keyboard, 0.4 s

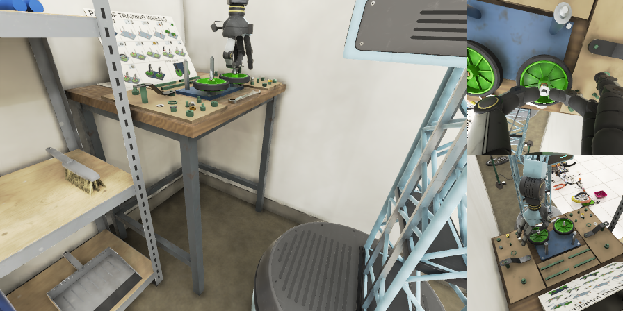R 9 126 951, 0 100 0, 41 0 91, 14, tips 0 -21 158, 30 101 174, 0 16 160, -30 101 173. Base. Camera 1012, 2 49 87, 100 -3 0

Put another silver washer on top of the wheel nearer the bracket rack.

> f3 x14
